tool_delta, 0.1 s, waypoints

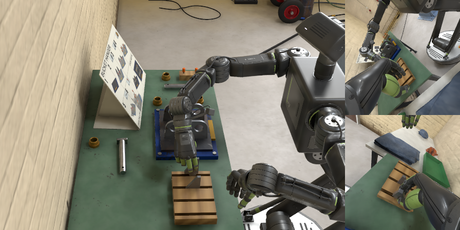R 110 1151 1192, 16 99 1, 4 1 -100, 5, tips 15 35 124, 24 55 125, 6 56 125, -10 41 57, -22 41 52. L 239 1036 936, -22 98 0, -8 -2 -100, 27, tips 15 -26 124, 21 -68 125, 4 -68 125, -13 -68 121, -27 -70 109. Base. Camera 2072, 2 61 79, 100 -3 0

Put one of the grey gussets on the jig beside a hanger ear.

R513413397494499535495t501516494i498491497m499492497r499501499l500500500 L500500500500500500499t500501500i500500500m500500500r500500500 B500500500
